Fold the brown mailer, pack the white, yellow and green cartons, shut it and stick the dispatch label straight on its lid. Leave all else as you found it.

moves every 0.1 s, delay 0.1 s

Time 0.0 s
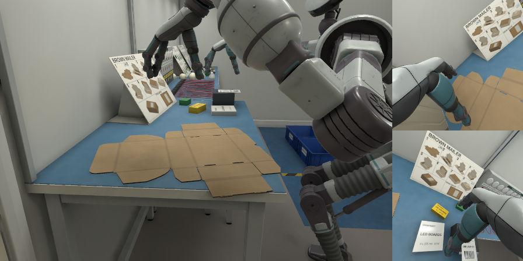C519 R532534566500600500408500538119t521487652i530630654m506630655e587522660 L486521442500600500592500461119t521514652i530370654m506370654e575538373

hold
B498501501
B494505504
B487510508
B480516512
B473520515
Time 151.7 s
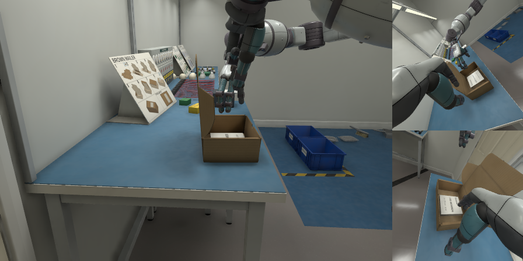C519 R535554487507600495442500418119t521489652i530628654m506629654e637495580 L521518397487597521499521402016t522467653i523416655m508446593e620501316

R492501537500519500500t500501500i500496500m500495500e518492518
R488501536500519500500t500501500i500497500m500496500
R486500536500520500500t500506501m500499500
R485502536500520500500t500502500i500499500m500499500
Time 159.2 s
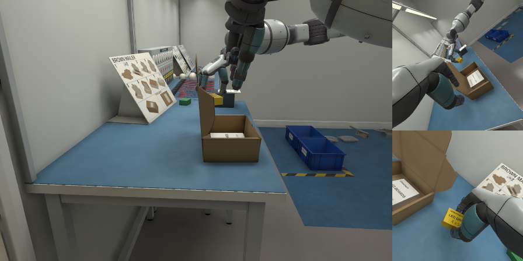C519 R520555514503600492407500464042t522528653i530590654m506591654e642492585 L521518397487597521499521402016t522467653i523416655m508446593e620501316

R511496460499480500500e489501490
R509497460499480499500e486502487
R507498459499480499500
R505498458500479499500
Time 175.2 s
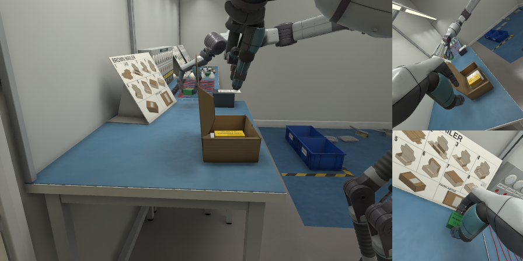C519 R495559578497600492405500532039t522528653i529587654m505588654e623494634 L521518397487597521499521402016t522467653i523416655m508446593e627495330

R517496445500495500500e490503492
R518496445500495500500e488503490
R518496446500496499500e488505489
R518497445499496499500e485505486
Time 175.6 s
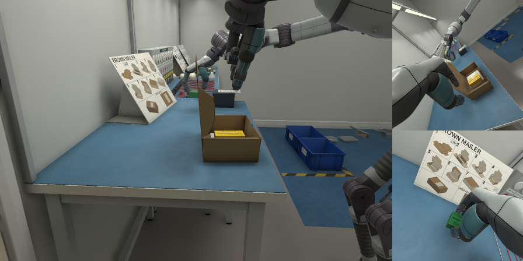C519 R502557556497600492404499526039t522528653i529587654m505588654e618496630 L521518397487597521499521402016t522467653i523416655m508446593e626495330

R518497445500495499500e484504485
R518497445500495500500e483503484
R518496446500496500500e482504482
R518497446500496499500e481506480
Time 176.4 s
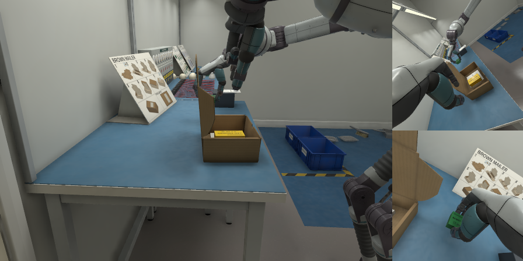C519 R517555512498600492401500514039t522528653i529587654m505588654e603500614 L521518397487597521499521402016t522467653i523416655m508446593e626495330

R518497445500496499500e478505470
R517497445500495499500e478505467
R514496444500495500500e478504465
R512498444500496500500e478505462
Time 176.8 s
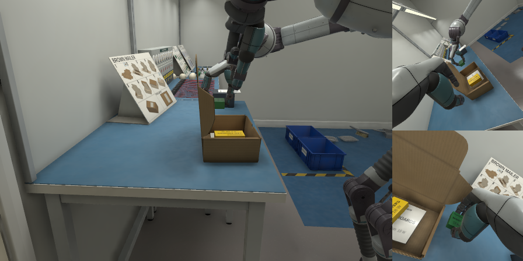C519 R524553489499600492400500508039t521528653i529587654m505588654e594502601 L521518397487597521499521402016t522467653i523416655m508446593e626495330

R510500444499496500500e478505459
R508500443500496500500e479504457
R508500443500496500500e481504455
R506499454500496500500e486503463
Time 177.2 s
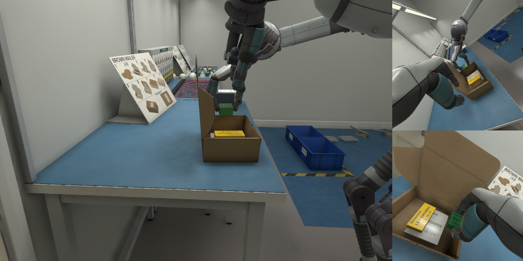C519 R527553466500600492400500503039t521528653i529587654m505588654e585504583 L521518398487597521499521402016t522467653i523416655m508446593e626495330

R503500477e494503482
R501500495e499501496
Re500499502
hold
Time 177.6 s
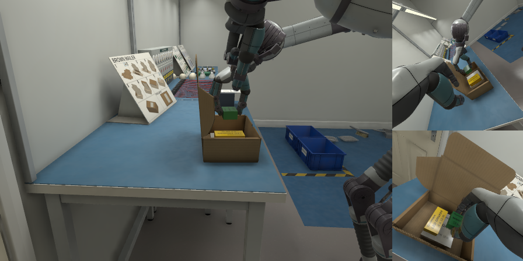C519 R528553460500600492400500501039t521528653i529587654m505588654e584504578 L521518398487597521499521402016t522467653i523416655m508446593e626495330

hold
R498515499
R496530500
R497538501e506518499
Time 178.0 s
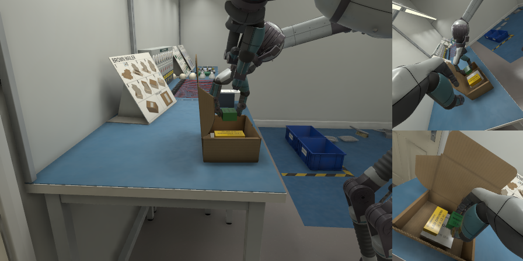C519 R528559460500600492400500501039t521528653i529587654m505588654e584507578 L521518397487597521499521402016t522467653i523416655m508446593e627495330

R498532501e505514500
R500523501e504510500
R501516500t501521495i500486497m501493498e503508500
R500507500t500507499i500495499m500497499
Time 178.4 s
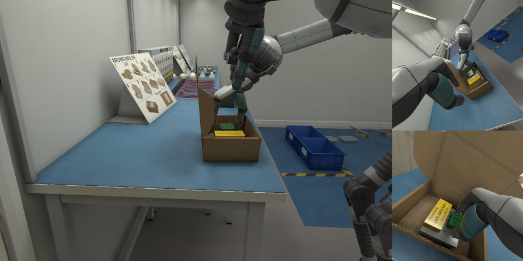C519 R527569460500600491400500501039t521528653i529587654m505588654e586512578 L521518398487597521499521402016t522467653i523416655m508446593e626495330

R500503500t500499500i500501500m499500500
Rm500501500
Ri500501500m500501500
Rt500499500i500501500m500501500
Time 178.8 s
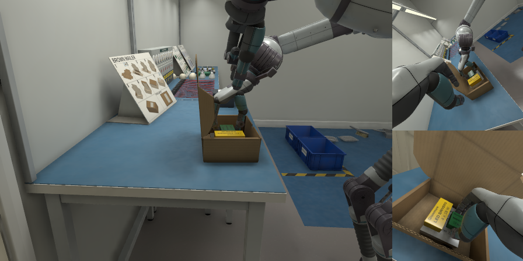C519 R527570460500600491400500501043t521526653i529589654m505590654e586512578 L521518397487597521499521402016t522467653i523416655m508446593e626495330

Rt500497500i500503500m500503500
Rt500493500i500507500m500507500
Rt500494500i500505500m501505500
Rt501497500
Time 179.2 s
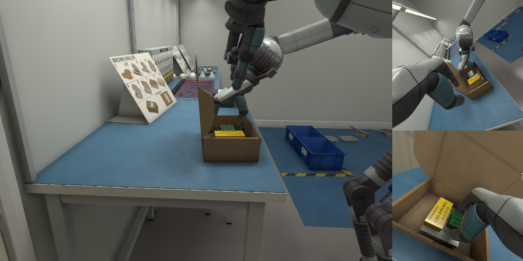C519 R527570460500600491400500501055t521520653i529595654m505596654e586512578 L521518397487597521499521402016t522467653i523416655m508446593e626495330

hold
hold
R501481500 L493492508501493497500
R502463502e495483504 L485483516502485493500
R502449509498500501500e497476514 L481477522503482492500
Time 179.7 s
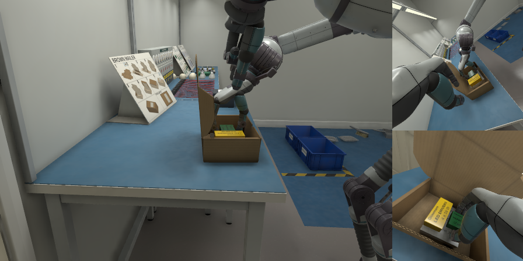C519 R527565460500600491400500501055t522520653i529595654m506596654e585509579 L520516399489597521505522403016t522467653i523416655m508446593e624495331

R502451519496500500500t500499500i500502500m500501500e502478524 L481478521503481492500
R499451529492500500500e510482536 L482479522503481493500
R497454535490500499500m500501500e516485544 L482479521503481492500
R495455539489500499500m500501500e520486546 L482478521503481493500
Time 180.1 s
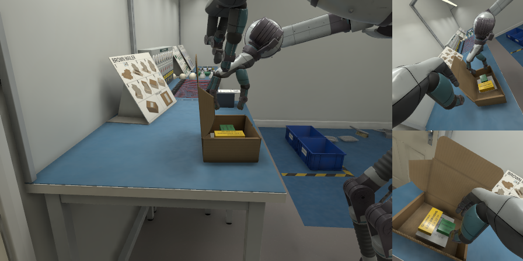C519 R527546468499599484400499501057t521519653i529597654m506597654e589501592 L512507408495597523533523408016t522467653i523416655m508446593e619493334

R494456539488500499500t500499500i500501500m500502500e522488545 L481479521503481493500
R490459538488500499500e523490542 L481481522503481493500
R486463536487500499500m500501500e523493537 L481484523503481493500
R478471530484500498500e521499529 L480490530502481494500
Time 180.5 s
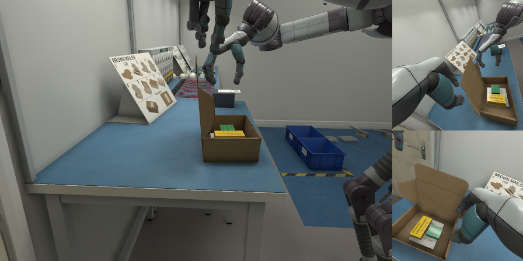C519 R524528483500595468400500501059t521518653i529598654m506598654e598497608 L505499417500597526558521421016t522467653i523416655m508446593e612491338

R470482525482501496500e518506521 L478496536501481494500
R464493519482501495500e512511510 L477501541500480495500
R462501513485501497500t500502500i500499500m500498500e506512502 L476503542500480496500
R467516501491500498500m500499500 L477505543500480496500
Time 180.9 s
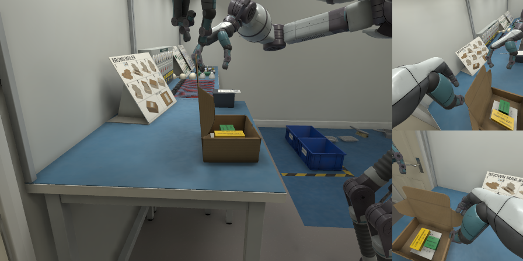C519 R513521492504585447400506501059t521518653i529598654m506598654e603500614 L496497431501596527579516440016t522467653i523416655m508446593e603489345

R475527490496500500500t500507500i500496500m500498500 L477505543500480495500
R487533481t500502500i500498500m500497500 L477505542500480495500
R496531481t500504500i500495500m500495500 L478506542499479496500
R501520486t500503500i500495500m500495500 L484510540499479496500
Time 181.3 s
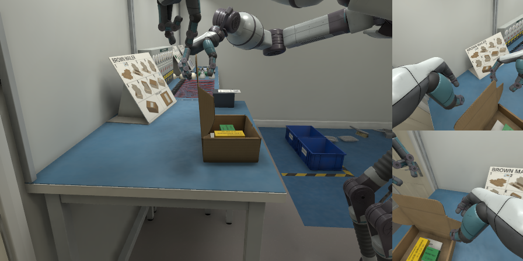C519 R504530488505582442400507500052t522523653i529595654m506595654e600507608 L487499448502596528593509464016t522467653i523416655m508446593e592489357

Rt500502500i500498500m500499500 L492516537499480496500e480500525
Rt501512498i500493499m500496499 L502525532499480495500e487504518
Rt500501500i500499500m500498500 L509529527499481496500e491509515
Rt500503500i500497500m500498500 L508523515499488497500e496508508
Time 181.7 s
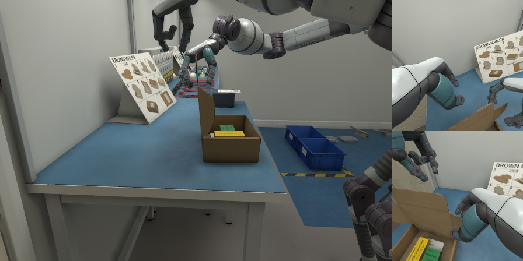C519 R504534486505582443400506501039t522530652i529588654m506591654e600508607 L485507463501596528600501492016t522467653i523416655m508446593e585491365

Rt499495501i500502501m500500501 L503509506
L500501500500499500500
hold
hold
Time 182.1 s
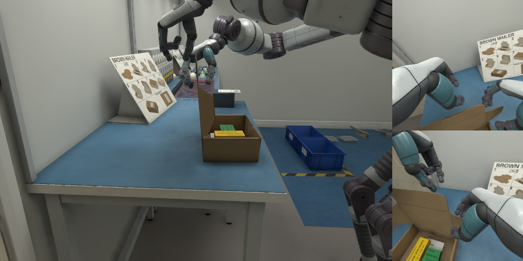C519 R504534485505582443400506501043t522527653i529589655m506590655e600508607 L486511465500596528600500499016t522467653i523416655m508446593e585492366

hold
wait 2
L500500498
hold
hold
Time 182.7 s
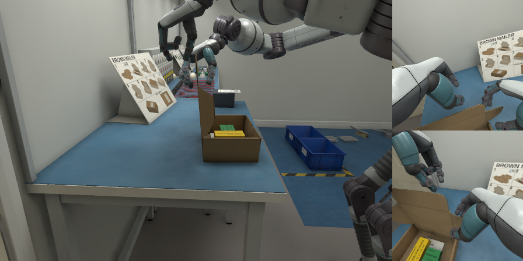C519 R504534485505582443400506501043t521526653i529590655m506590655e600508607 L486511465500596528600500499016t522467653i523416655m508446593e585492366

hold
R499500500500500499500t500502500i501497500m500497500
Rt500505500i501494500m500494500 L501500501
R499500499500501498500t500505500i500494500 L506500501
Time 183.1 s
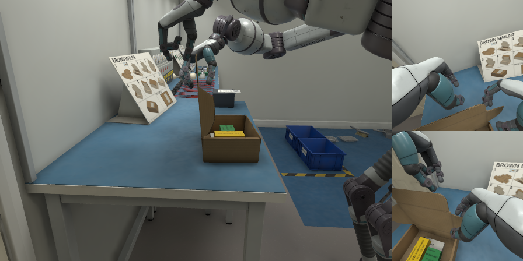C519 R504534485505582443400507501038t522528653i530587655m506587655e600508607 L486511465500596528600500499016t522467653i523416655m508446593e585492366

Rt500504500i500494500m500494500 L512501502
Rt500504500m500495500 L510501501
Rt500504500
Rt500499500i500498500
